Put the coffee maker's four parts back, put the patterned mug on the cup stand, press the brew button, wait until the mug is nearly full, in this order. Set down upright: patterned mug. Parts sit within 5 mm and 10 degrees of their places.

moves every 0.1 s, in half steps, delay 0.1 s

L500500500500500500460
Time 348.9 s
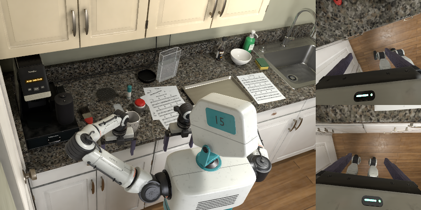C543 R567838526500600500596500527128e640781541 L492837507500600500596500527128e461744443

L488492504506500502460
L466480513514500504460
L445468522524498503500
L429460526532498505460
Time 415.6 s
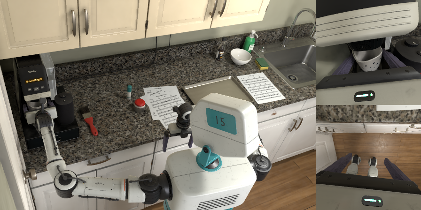C543 R566838525500600500596500529128e639780541 L389805551462541583591500542104e449785427

L521494447
L526492441
L530486439
L532480435
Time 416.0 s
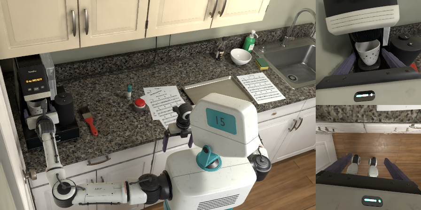C543 R566838525500600500596500529128e639780541 L393803541461540583591501542104e449784417

L536474425
L538468421e524496421
L536446441496502498500e519502451
L535426473494502496500
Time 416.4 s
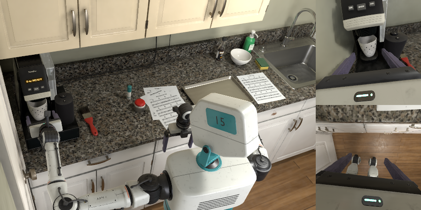C543 R566838525500600500596500529128e639780541 L401796524461541583591501543104e455783399

L532410503494500496500
L529400521
L525398527
L521400529
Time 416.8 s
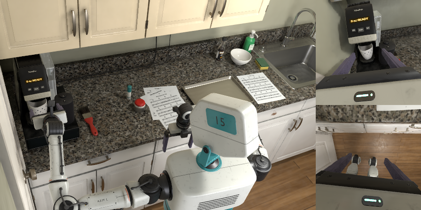C543 R566838525500600500596500529128e639780541 L407779524462544581591500542104e453782404

L521404531498500500500
L519412531496500498500e490470584
L517432528e496470566
L512450518498500500500
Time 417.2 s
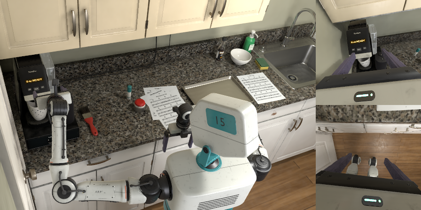C543 R566838525500600500596500529128e639780541 L412759530463546581591500542104e449778422

L506476510
L502490504500500500500
hold
L500500500
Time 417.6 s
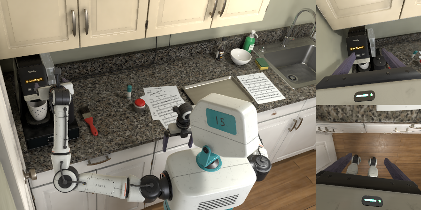C543 R566838525500600500596500529128e639780541 L414752533463547580591500542104e449775429

L498504502
L494514512
L491524522
L487530530
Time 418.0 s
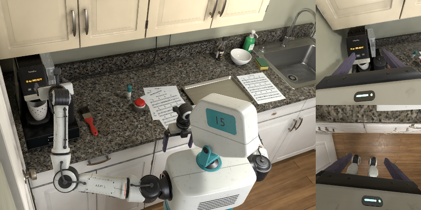C543 R566838525500600500596500529128e639780541 L413753534463547580591500542104e449775429

L485534534
L487530530
L489526522
L492520516
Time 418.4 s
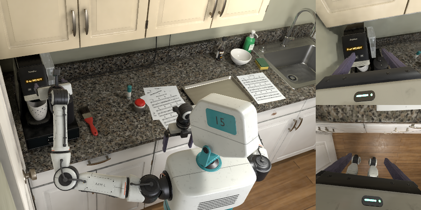C543 R566838525500600500596500529128e639781541 L410760541463547580591500542104e449777431

L494514512
L496506508
L498502504500502500500
L506488490
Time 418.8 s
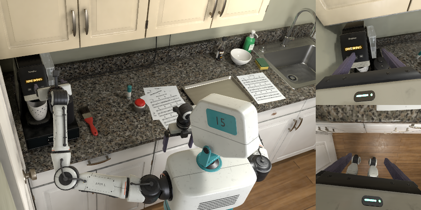C543 R566838525500600500596500529128e639780541 L409762543463547580591501542104e449777432

L513472470
L524464441
L532464417
L535470407
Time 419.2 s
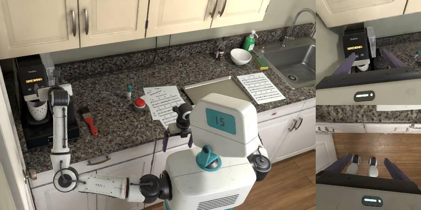C543 R566838525500600500596500529128e639781541 L412757536463547580591501541104e449777428

L535478405
L530484421
L520490443
L509496472
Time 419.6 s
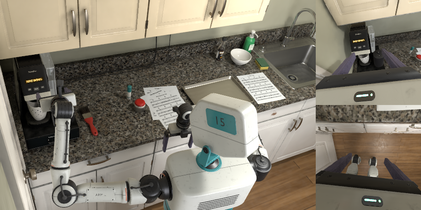C543 R566838525500600500596500529128e639781541 L419752517463546581591501541104e450779415

hold
L500500500
hold
hold
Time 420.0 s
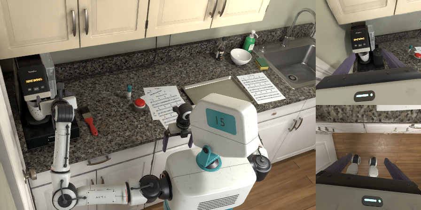C543 R566838525500600500596500529128e639781541 L420752513463547581591500541104e450779413

hold
hold
L500498502
hold
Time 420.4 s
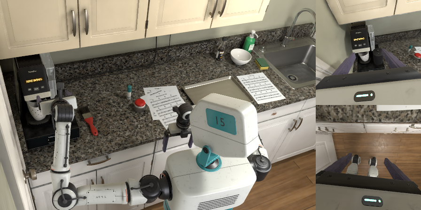C543 R566838525500600500596500529128e639781541 L420751513463547581591500541104e450779414

L500500500
hold
hold
hold
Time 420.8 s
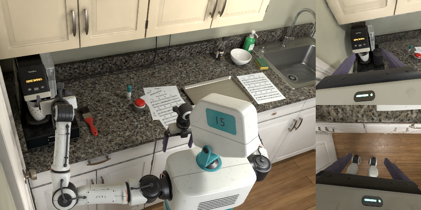C543 R566838525500600500596500529128e639780541 L420751514463547581591500541104e450779414

hold
hold
hold
hold
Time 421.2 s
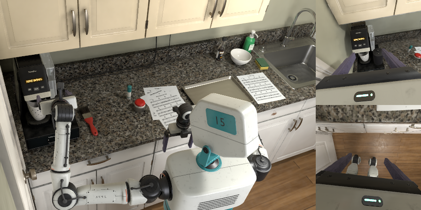C543 R566838525500600500596500529128e639781541 L421751514463547581591500541104e450779414

hold
hold
hold
hold
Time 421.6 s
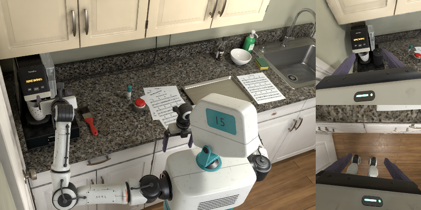C543 R566838525500600500596500529128e639781541 L420751514463547581591500541104e450779414

hold
hold
hold
hold
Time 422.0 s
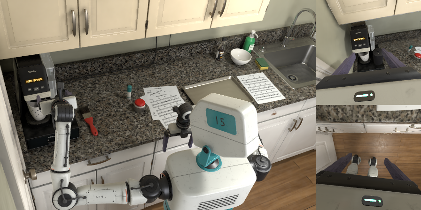C543 R566838525500600500596500529128e639781541 L420751514463547581591500541104e450779414

hold
hold
hold
hold
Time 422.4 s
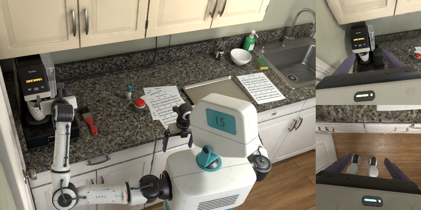C543 R566838525500600500596500529128e639781541 L420751514463547581591500541104e450779414

hold
hold
hold
hold
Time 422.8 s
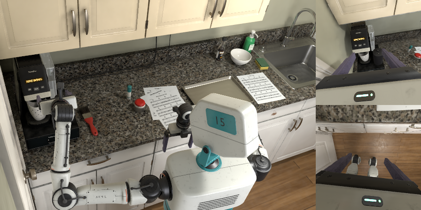C543 R566838525500600500596500529128e639781541 L420751514463547581591500541104e450779414

hold
hold
hold
hold
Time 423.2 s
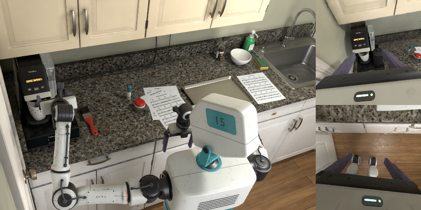C543 R566838525500600500596500529128e639781541 L420751514463547581591500541104e450779414

hold
hold
hold
hold
